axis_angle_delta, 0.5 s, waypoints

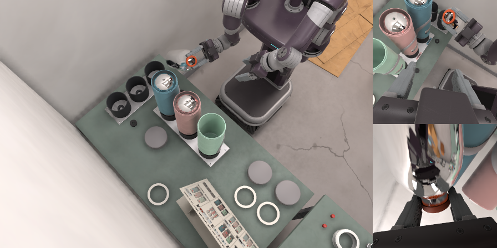R 481 -146 357, 98 -21 -1, 16 75 -64, 50. L 425 94 494, 23 -57 -79, -93 -38 0, 72. Base. Camera 996 411 1574, -22 -27 -94, -71 70 -4

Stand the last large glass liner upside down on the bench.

right position: 0.0 1.2 -1.2; rotation: -0.98 0.20 -0.01 17.3; gripper: 4.0
left position: 0.0 0.0 0.0
